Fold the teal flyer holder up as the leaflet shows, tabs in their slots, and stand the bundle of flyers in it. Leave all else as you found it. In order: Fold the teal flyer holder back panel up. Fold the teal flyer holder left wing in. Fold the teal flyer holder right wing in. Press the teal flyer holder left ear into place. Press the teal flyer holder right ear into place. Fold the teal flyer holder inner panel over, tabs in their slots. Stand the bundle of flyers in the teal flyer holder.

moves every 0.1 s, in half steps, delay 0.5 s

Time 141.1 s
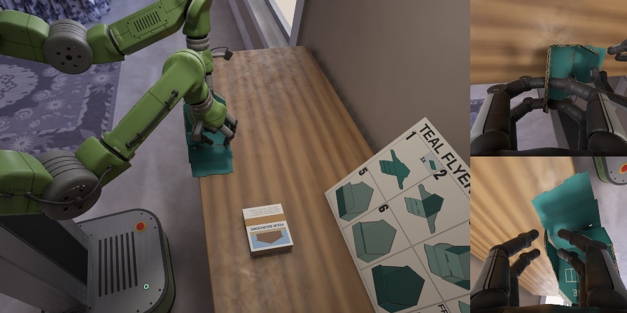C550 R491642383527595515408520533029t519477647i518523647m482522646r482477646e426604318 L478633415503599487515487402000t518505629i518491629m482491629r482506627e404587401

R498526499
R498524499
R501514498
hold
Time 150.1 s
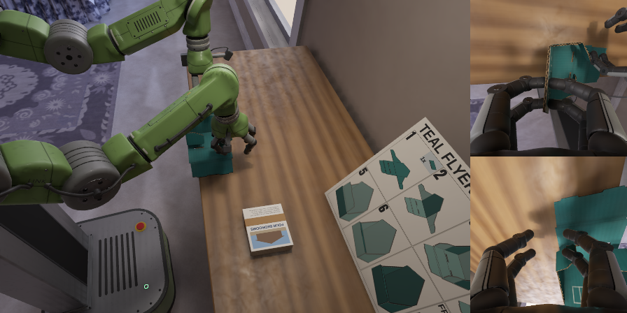C550 R500649381518597517402516507046t519469646i518531646m482531647r482469647e434602320 L478633415503599487515487402000t518505629i518491629m482491629r482506627e404587401

R479502512504494499500
R482502515507492498500
R486502516508492496500
R491502516508494496500
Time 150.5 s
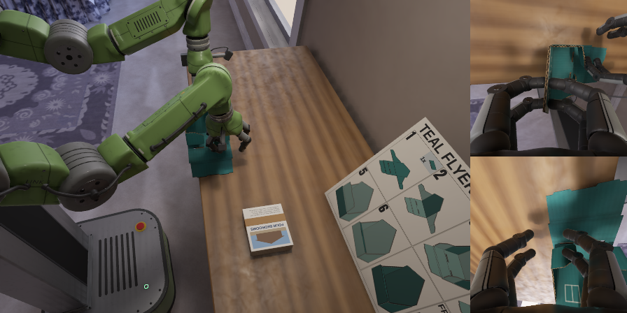C550 R495650384517597519402517504046t519469646i518531646m482531647r482469647e431603319 L478633415503599487515487402000t518505629i518491629m482491629r482506627e404587401

R493502515507494498500
R497502516507494498500
R503502516508496496500
R506502515507496498500
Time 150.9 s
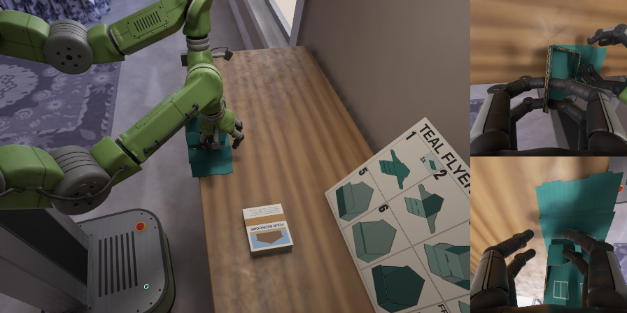C550 R491651387518596523402518499046t519469646i518531646m482531647r482469647e428604318 L478633415503599487515487402000t518505629i518491629m482491629r482506627e404587401

R507502511505498497500
R506500506
R501498503502500501500
Rm500499500
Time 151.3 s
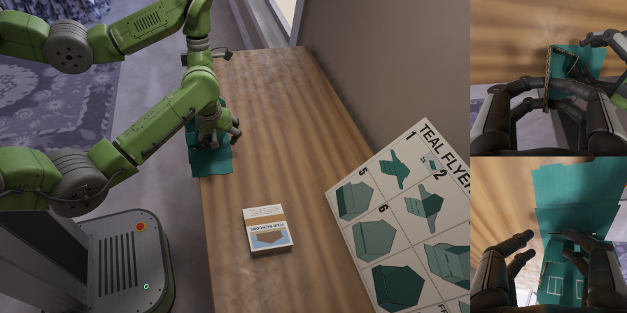C550 R490651391518594529402521496046t519469646i518531646m482531647r482469647e428605318 L478633415503599487515487402000t518505629i518491629m482491629r482506627e404587401

Lt501485487i499520488m499521484r499484491
Rt500502500i500497500r500503500 Li499520488m499521484r499484491
R502500501t500508500i500492500m500499500r500508500 Li499520488m499521484r499484491
R504502506503500499500t500512500i500488500m500499500r500512500 Li499520487m499521484r499484491
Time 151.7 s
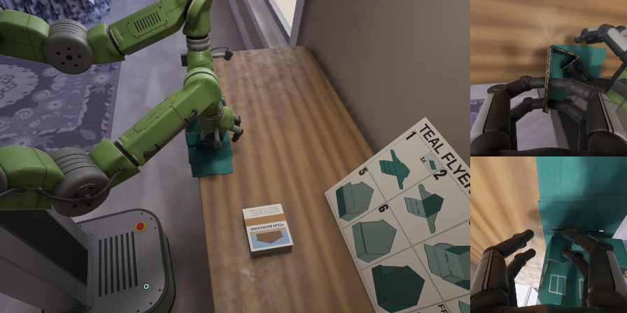C550 R492652393519593532403522495046t519469646i518531646m482532647r482469647e428604318 L478633415503599487515487402000t518505629i518491629m482491629r482506627e404587401

R504504506t500512500i500488500m500500499r500512500 Li499520487m499521484r499484491
R504504506502500501500t500512500i500488500m500500499r500512500 Li499520487m499521484r499484491
R504502506503500499500t500500499i500499499m500497499r500501499
R503502505503500499500t500500499i500497498m500491499r500503498
R503502505503502499500t500500499i500497498m500490499r500503498
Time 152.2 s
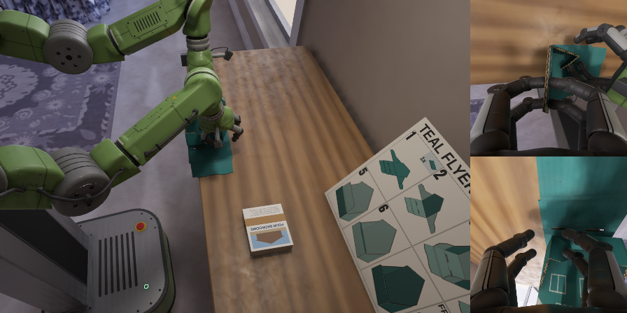C550 R492652393519593532402521495036t519474646i518527647m482532647r482473647e429604319 L478633415503599487515487402000t519505629i518491629m482491629r482506627e404587401

R504502506503502499500t500504499i500494498m500490499r500506498
R503502505503500499500t500504499
R503502505t500504499i500496499m500495499r500504499
Rt500504499i500496499m500495499r500505499
